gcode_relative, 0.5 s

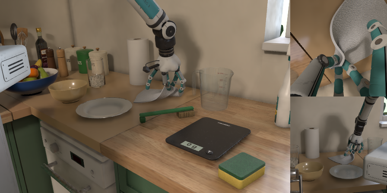R 568 -500 62, 27 -8 -96, 86 -43 28, 4, tips 0 -10 148, 89 -29 145, 8 7 147, -6 8 147, -52 -17 146. Camera -507 -408 390, 95 1 -32, -1 -100 -5

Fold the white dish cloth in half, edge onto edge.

G91 G1 X28.4 Y-11.9 Z0.6 A6.0 B6.2 C-17.7 S0.0
